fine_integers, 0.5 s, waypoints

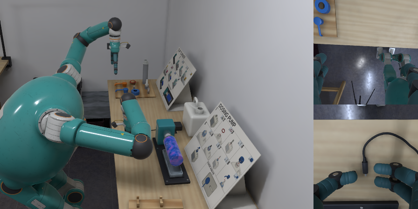R 387 -65 41, 7 1 -100, -5 100 0, 24, tips 0 -21 129, 12 20 130, -12 20 130. L 334 348 274, 0 0 -100, 0 -100 0, 126, tips 0 75 145, 12 -74 147, -12 -74 147. Base. Camera 245 -1354 938, 17 87 -46, 98 -16 6
38672,-6508,4117,-823,30729,98,2431,0,-2128,12929,1152,1991,13034,-1151,2036,13041,33365,34842,27356,-31412,-8,11,12610,0,7514,14545,1151,-7405,14655,-1152,-7406,14654,0,0,0

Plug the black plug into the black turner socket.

38704,-6524,-87,-826,30728,99,2446,0,-2102,12912,1151,1961,12970,-1151,2053,13039,33383,34820,27374,-31413,-8,11,12610,0,7514,14544,1151,-7408,14654,-1152,-7408,14653,0,-4,-3
